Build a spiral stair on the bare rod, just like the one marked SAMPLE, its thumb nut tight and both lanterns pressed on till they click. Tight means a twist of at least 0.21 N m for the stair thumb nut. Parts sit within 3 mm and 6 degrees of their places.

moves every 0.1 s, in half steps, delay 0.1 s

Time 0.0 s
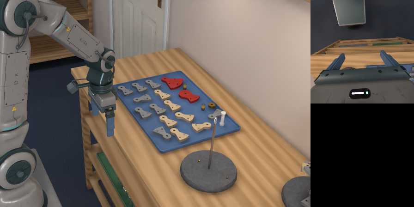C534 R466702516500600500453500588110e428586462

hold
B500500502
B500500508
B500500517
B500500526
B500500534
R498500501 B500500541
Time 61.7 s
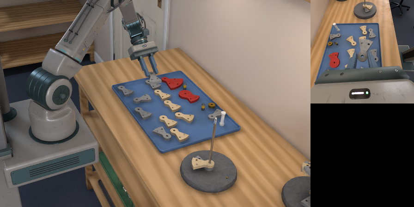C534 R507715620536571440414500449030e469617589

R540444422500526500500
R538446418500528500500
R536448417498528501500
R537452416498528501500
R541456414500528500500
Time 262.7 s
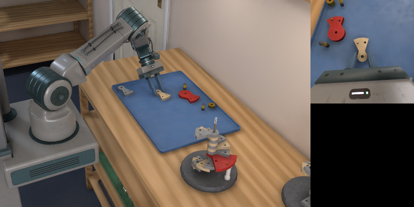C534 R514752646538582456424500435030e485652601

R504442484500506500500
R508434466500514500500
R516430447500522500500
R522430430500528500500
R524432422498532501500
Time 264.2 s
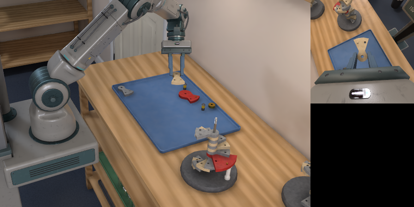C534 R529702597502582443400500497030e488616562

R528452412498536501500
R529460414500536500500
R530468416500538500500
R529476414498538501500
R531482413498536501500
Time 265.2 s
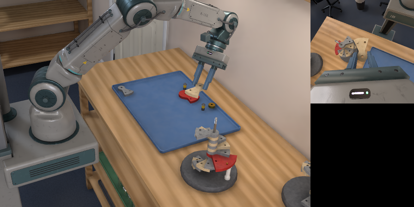C534 R545687550465582455421500561030e491613538

R530504416500538500500
R530504416498536501500
R528506420498534501500
R521518435500528500500
R514528455500520500500e517526469
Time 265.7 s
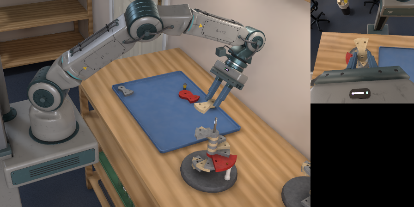C534 R553688528452582469446500584030e498620528

R506526478
R501518495
R500510500
R500506500
R500504500
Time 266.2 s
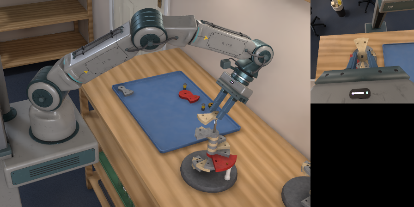C534 R554694522449582473454500589030e501624524

R501502502
hold
R500500500
hold
hold
R500502500
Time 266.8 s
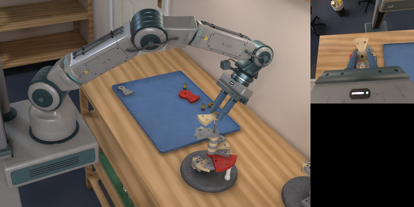C534 R554694522449582473454500589030e501624524

R500506500
R500508500
R500508500
R498510501
R498510501
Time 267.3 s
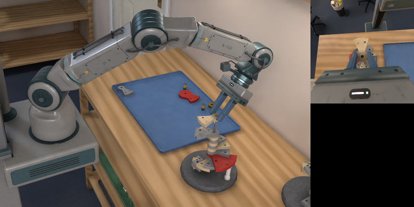C534 R555696522449582473454500589030e501624524

R500512500
R500512500
R500510500
R500506500
hold
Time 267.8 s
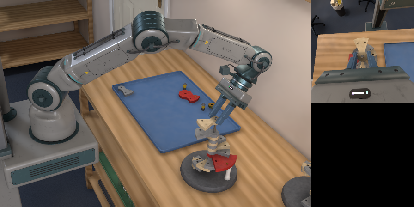C534 R554699522449582473454500589030e502625524

hold
R500500500
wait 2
R500500500
R499502498
R499506498
R500506500
R500506500
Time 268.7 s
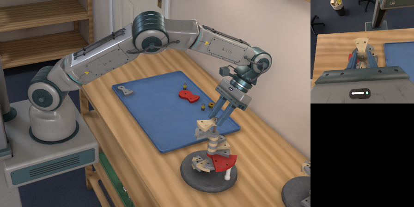C534 R554700522449582473454500589030e502625524

R500508500
R500510500
hold
R500512500
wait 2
R502510499
R503506501
R502506499
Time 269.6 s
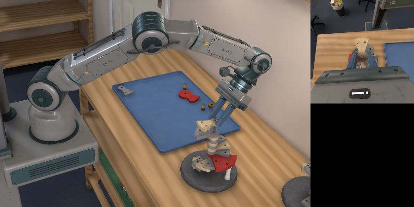C534 R554700522449582473454500589030e502626524

hold
R502500499
hold
R501498502
hold
R499498503
hold
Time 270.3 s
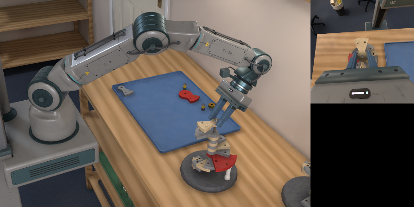C534 R555701522449582473454500589030e502626524

R498500501
R497500499
R499500498
hold
hold
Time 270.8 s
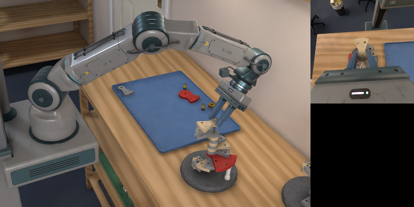C534 R554701522449582473454500589030e502626524

hold
R500500500
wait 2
R500506500
R500512500
R501516502
R501518502
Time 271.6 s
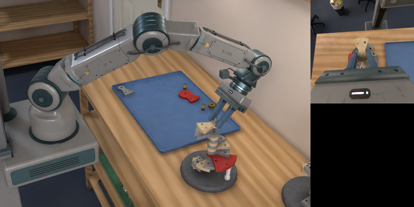C534 R555703522449582473454500589030e502626524

R501520502
R500520500
R500516500
R500510500
R500504500
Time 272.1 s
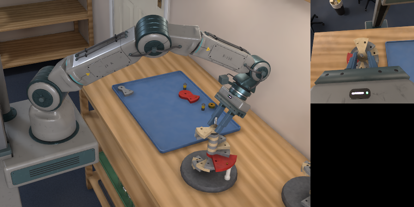C534 R555707522449582473454500589030e504628524

R500502500
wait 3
R500500500
R500502500
R500506500500498500500
R499508498
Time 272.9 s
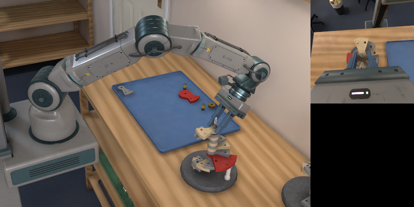C534 R555708522449582473454500589030e504628524

R499508498
R500506500
R500504500500502500500
R500504500500504500500
R500504500
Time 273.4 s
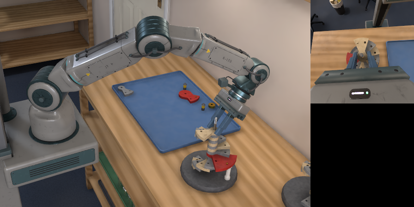C534 R555709522449582473454500589030e504629524

hold
hold
R500504500502502499500
hold
hold
R500502500500500500515
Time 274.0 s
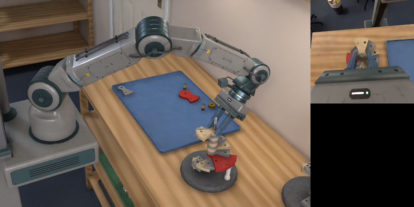C534 R555709522449582474455500589030e504629523

R500500500500500500512
hold
R500498500
R500494500
R501488502
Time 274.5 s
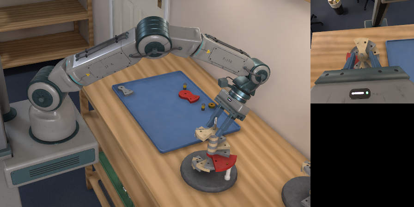C534 R555709522449582474455500589042e504629523

R499486503
R498486501
hold
R500496500
hold
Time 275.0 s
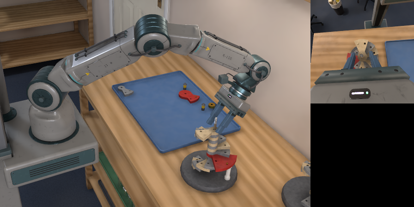C534 R554706522449582474455500589042e503628524

hold
hold
R506476503
R514450508
R510432522500496500500
R501430538500490500503
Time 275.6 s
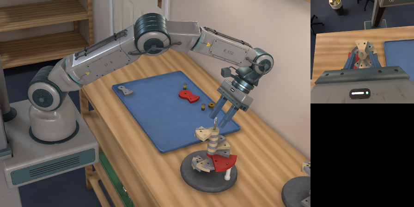C534 R556699523449582474455500589042e503627525

R479454560500482500500e477468525
R456484576498474501496
R443502581498470501500
R441504582500472500500
R442504579500472500500
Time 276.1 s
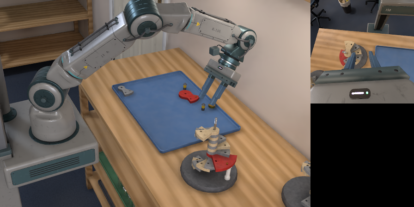C534 R547692541456582464437501578040e496618532

R444504578501472502500
R445504580501470502500e475476528
R445506580500472500497
R444506578500472500507
R444508578500472500500
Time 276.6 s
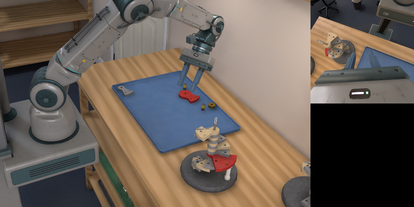C534 R532694562467582453419501559040e489610541

R446512579500472500500
R445516580500472500505
R446520579500472500500
R448524578500472500500e498510540
R450530574498472501500
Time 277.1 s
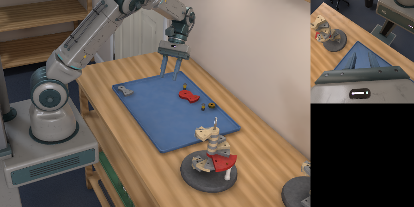C534 R518698584480581445406501535036e484608553

R449534573498474501500
R446538575498474501500
R444540576498474501500
R448544574498474501500
R448548574498474501500
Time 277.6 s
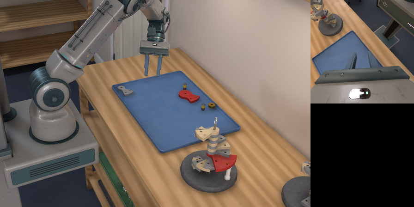C534 R504707604494580440401501511035e484614567

R450550574499474498500
R451550576499476498500e495546567
R452550573497476499500
R454552572498476501500
R453552571498474501500
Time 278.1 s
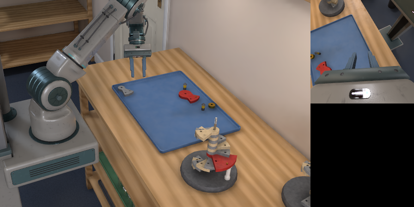C534 R491721624509579439401501488035e482625585

R452552569497474499500
R453554571497474499500
R452554573498476501500
R455552570500476500500e465564559
R459552561499478498500
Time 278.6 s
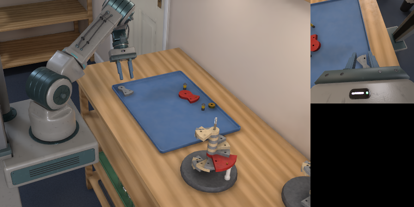C534 R478735644522577440406500465035e473641604

R473550538499486498500
R488546519500494500500
R499534505
R501522502
R500512500
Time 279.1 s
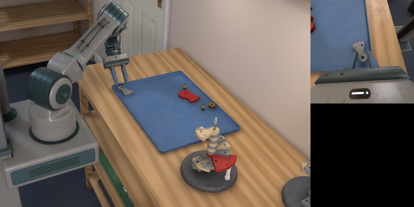C534 R473747651528576442410500457035e467653613

R502506499
R502502499
hold
R500500500
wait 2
R500504500
R500508500
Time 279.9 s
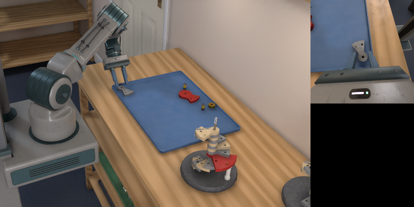C534 R473748652528577442410500457035e467654614

R499510498
R499510498
R500512500500498500500
R500512500
R500510500
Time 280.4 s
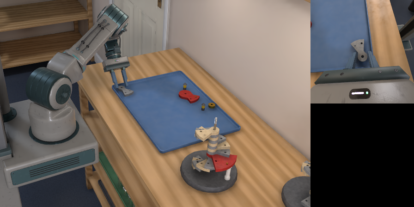C534 R473751651528577442410500457035e467656614

R499506498
hold
R500500500
R502500499500500500486
hold
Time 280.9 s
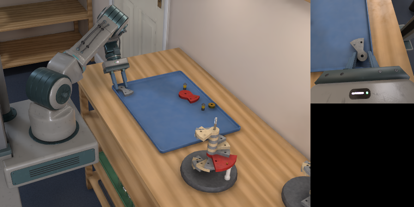C534 R473752651528577442410500456035e467657615

hold
hold
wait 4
R500482500
R502464499
R509448488500504500500
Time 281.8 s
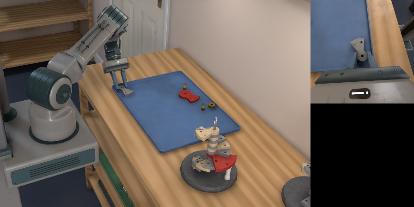C534 R473751651528576442410500456030e467656614

R518440476500508500500e523454471
R530434455500514500500
R539434439500518500500
R543436430500520500500
R542436428498520501500
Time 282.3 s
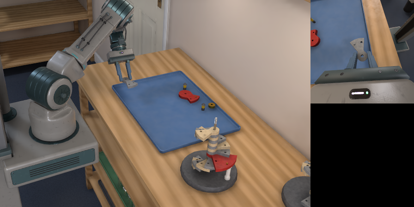C534 R479735643523577440407501464030e473642605

R542438428498520501500
R543440430498520501500e527446434
R543440430500520500500
R542440432500520500500
R542440432499520498500
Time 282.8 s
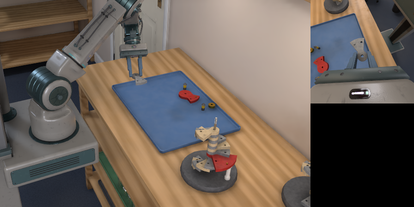C534 R491719623511577437402500482030e480625587

R544440431497518499500
R547440429498520501500
R549442428500520500500e504464435
R548448427500520500500
R547452425498522501500
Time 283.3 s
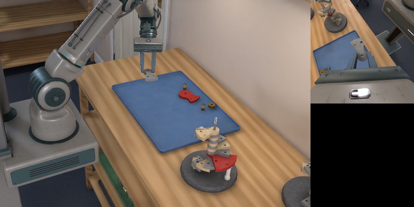C534 R502703604500577436400500500030e481613570

R546456423498522501500
R548458422500522500500
R549462424500522500500
R549466424500522500500
R551474420497522499500
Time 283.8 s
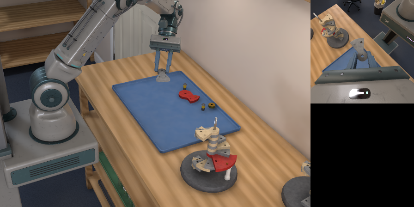C534 R515691584487577438402500521030e480606555

R553480419497524499500e512500456
R553486419500524500500
R552492417500524500500
R553496419500524500500
R554502421500522500500
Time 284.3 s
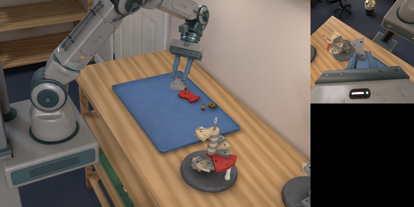C534 R529687562473577442409500542030e483606545

R554506418499522498500
R552506417499524498500
R552504417500524500500e536530463
R554504418500524500500
R557504419500524500500
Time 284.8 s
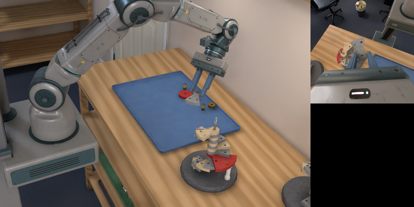C534 R543687540461577449421500561030e491612536

R554504425497522499500
R541516442497516499500
R524528461500510500500
R511526482
R504518495
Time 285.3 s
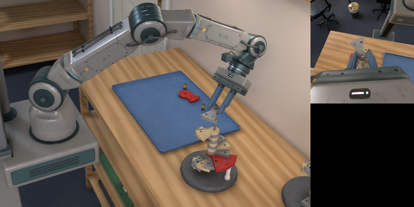C534 R555691523453577457433500574030e500622529

R500510500
R500506500
R500504500
R500502500
hold
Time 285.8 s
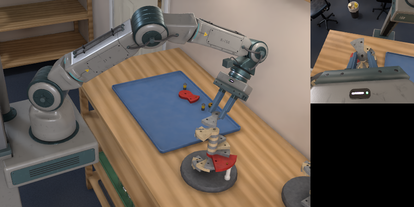C534 R555694522453577457433500574030e501624529

hold
R499502498
R501504497
R501506497
R499508498
R499510498
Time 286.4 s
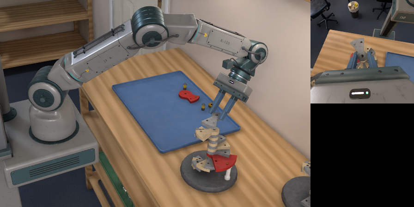C534 R555695522453577457433500574030e501624529

R500512500
R500514500
R500514500
R500510500
R500506500
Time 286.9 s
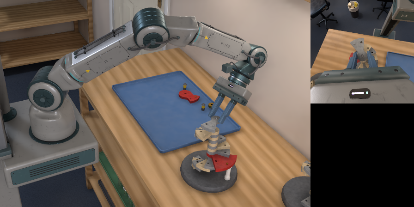C534 R555698521452577457433500574030e502625528

hold
R500502500
hold
hold
hold
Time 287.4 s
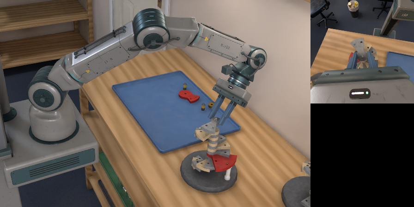C534 R555699521453577457433500574030e502625528

R498500501
R499504503
hold
R501504502
R502504499
hold
R502506499
